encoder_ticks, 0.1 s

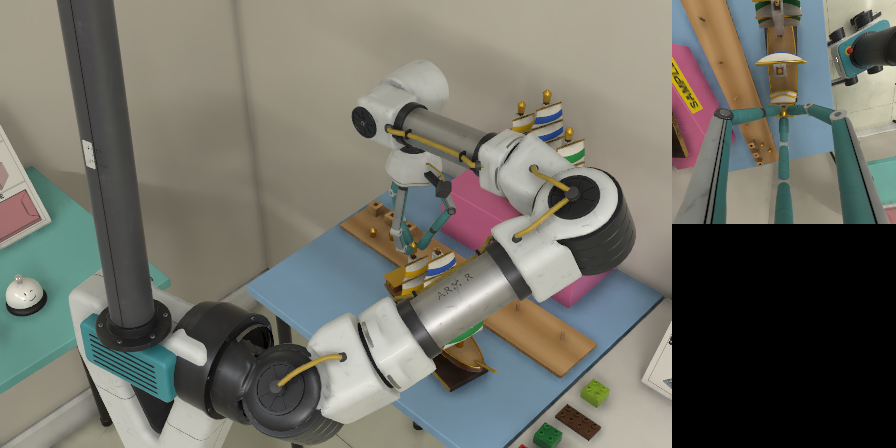R joints 129 40 -107 121 114 -82 -46, 502 -114 186, 0 0 -100, -52 86 0, 10, tips 0 -13 199, 10 6 198, -9 5 199. Torso joints 279. Base. Camera -501 -653 1230, 62 43 -66, 53 -84 -4
3519,2505,827,3425,3349,1111,1526,10,0,-13,199,10,6,198,-9,5,199,279,0,0,2048

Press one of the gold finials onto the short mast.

3515,2506,825,3427,3344,1114,1528,0,0,-6,196,1,0,195,-1,0,196,279,0,0,2048
